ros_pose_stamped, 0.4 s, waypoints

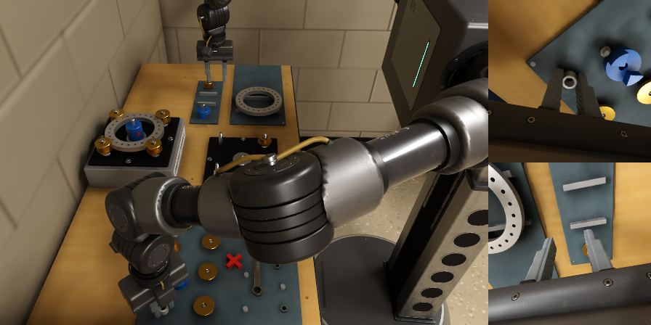R 594 -348 69, 0 0 -100, 99 12 0, 40. L 589 412 16, 0 0 -100, -71 -70 0, 19. Base. Camera 399 752 727, 7 -73 -68, -100 -10 0
right_pose: {position: {x: 0.5936, y: -0.3479, z: 0.0694}, orientation: {x: -0.664, y: -0.748, z: -0.001, w: 0.001}}
right_gripper: {position: 0.0397}
left_pose: {position: {x: 0.5892, y: 0.4117, z: 0.0158}, orientation: {x: -0.923, y: 0.384, z: -0.001, w: 0.001}}
left_gripper: {position: 0.0187}
base: {forward: 0.0000, left: 0.0000, turn_left: 0.000}

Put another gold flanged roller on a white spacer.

right_pose: {position: {x: 0.6268, y: -0.3958, z: 0.0612}, orientation: {x: -0.677, y: -0.736, z: -0.001, w: -0.004}}
left_pose: {position: {x: 0.5893, y: 0.4117, z: 0.0158}, orientation: {x: -0.923, y: 0.384, z: -0.001, w: 0.001}}
left_gripper: {position: 0.0000}
